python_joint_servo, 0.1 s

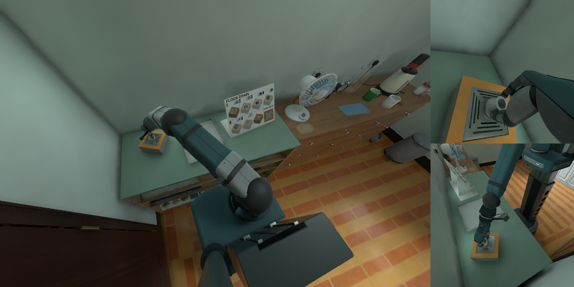R joints -28 71 63 10 0, 696 355 924, 0 0 -100, 88 47 0, 12, tips 16 28 124, 16 65 125, 6 45 62. Torso joints 790. Base. Camera 5 148 1728, 50 -19 -85, -36 -93 0
arm.servo_j([-0.487, 1.236, 1.096, 0.166, -0.002])
arm.gripper.move(0.012)
arm.move_thumb(0.016, 0.028, 0.124)
arm.move_index(0.016, 0.065, 0.125)
arm.move_middle(0.006, 0.045, 0.062)
torso.move(0.790)
base.move(0.000, 0.000, 0.000)

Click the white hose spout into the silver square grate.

arm.servo_j([-0.487, 1.247, 1.090, 0.160, -0.002])
arm.gripper.move(0.000)
arm.move_thumb(0.018, 0.053, 0.115)
arm.move_index(0.020, 0.040, 0.115)
arm.move_middle(0.006, 0.044, 0.063)
